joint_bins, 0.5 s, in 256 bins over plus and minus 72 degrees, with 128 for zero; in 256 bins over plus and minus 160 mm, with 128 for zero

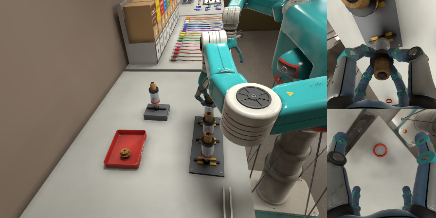R joints 67 78 -61 140 92 -87 -11, 307 -270 95, 0 0 -100, 4 100 0, 126, tips 0 -73 123, 72 0 123, 0 72 123, -72 0 123. L joints 82 42 -65 110 -88 96 110, 396 107 123, 0 1 -100, 90 44 0, 31, tips 0 23 122, 22 0 122, 0 -22 122, -23 0 122. Torso joints 453. Base. Camera 425 689 564, 19 -76 -63, -98 -16 -10

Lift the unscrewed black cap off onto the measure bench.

128 128 128 128 128 128 128 255 128 128 128 128 128 128 128 128 128 128 128 128 129 128 128 128 129 127 200 34 128 128 128 128 128 128 128 128 128 128 128 128 128 128 128 128
